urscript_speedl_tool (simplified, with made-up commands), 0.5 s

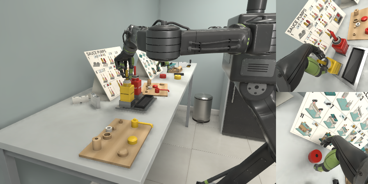R 207 311 1544, 0 100 0, -85 0 53, 72, tips 15 3 124, 24 90 125, 7 90 125, -10 40 66, -21 39 60. L -52 207 903, 2 100 1, 54 0 -84, 33, tips 15 -22 124, 24 -70 126, 6 -71 125, -10 -43 56, -22 -42 51. Base. Camera 372, 0 31 95, 100 0 0

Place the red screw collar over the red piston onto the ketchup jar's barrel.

right: speedl(in_tool([0.005, -0.001, 0.000, 0.00, 0.00, 0.00]), a=5)
right: rq_move(64)
right: set_thumb([0.000, 0.000, 0.000])
right: set_index([0.000, 0.000, 0.000])
right: set_middle([0.000, 0.000, 0.000])
right: set_ring([0.000, 0.000, 0.000])
right: set_little([0.000, 0.000, 0.000])
left: speedl(in_tool([-0.004, 0.004, 0.002, 0.00, 0.00, 0.00]), a=5)
left: rq_move(205)
left: set_thumb([0.000, 0.000, 0.000])
left: set_index([0.000, 0.000, 0.000])
left: set_middle([0.000, 0.000, 0.000])
left: set_ring([0.000, 0.000, 0.000])
left: set_little([0.000, 0.000, 0.000])
set_base([0.000, 0.000, 0.000])
